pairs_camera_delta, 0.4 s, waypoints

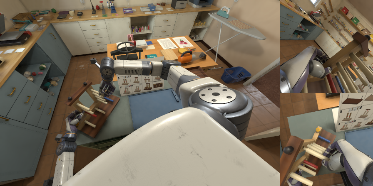R -251 2 621, -55 79 26, 26 -13 96, 10, tips 15 35 124, 21 60 125, 4 60 125, -13 55 122, -28 57 110. L -404 129 657, 48 -66 58, 88 41 -26, 16, tips 19 -33 124, 22 -64 127, 4 -64 126, -13 -63 122, -27 -59 108. Base. Camera 1609, 0 -57 -82

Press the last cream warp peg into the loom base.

R: position x=-2 y=-1 z=+2 rotation rx=+0.2 ry=-0.4 rz=+0.1 grip=-10 thumb thumb_x=+0 thumb_y=+16 thumb_z=-6 index index_x=+0 index_y=-9 index_z=-3 middle middle_x=+1 middle_y=-8 middle_z=-3 little little_x=+0 little_y=+0 little_z=+0 | L: position x=+4 y=+6 z=+7 rotation rx=+0.5 ry=+1.5 rz=-0.8 grip=-15 thumb thumb_x=+0 thumb_y=-28 thumb_z=-12 index index_x=-2 index_y=+22 index_z=-8 middle middle_x=+1 middle_y=+10 middle_z=-4 ring ring_x=+1 ring_y=+6 ring_z=-2 little little_x=+0 little_y=+0 little_z=+0 | base forward=+0 left=+0 turn_left=+0.0
